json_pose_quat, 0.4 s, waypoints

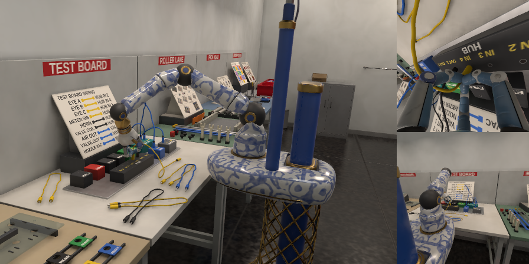R 573 104 92, 3 -52 -86, 85 46 -26, 1, tips 0 -8 133, 6 4 129, -7 8 135. Base. Camera -190 1457 597, 31 -92 -25, -94 -33 5
{"arm": {"position": [0.573, 0.104, 0.092], "rotation": [0.141, 0.464, 0.844, -0.229], "gripper": 0.001, "thumb": [0.000, -0.008, 0.133], "index": [0.006, 0.004, 0.129], "middle": [-0.007, 0.008, 0.135]}, "base": [0.000, 0.000, 0.000]}

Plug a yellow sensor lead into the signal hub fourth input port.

{"arm": {"position": [0.572, 0.105, 0.078], "rotation": [0.134, 0.464, 0.847, -0.223], "gripper": 0.002, "thumb": [0.000, 0.007, 0.122], "index": [-0.005, -0.002, 0.120], "middle": [0.013, -0.007, 0.115]}}
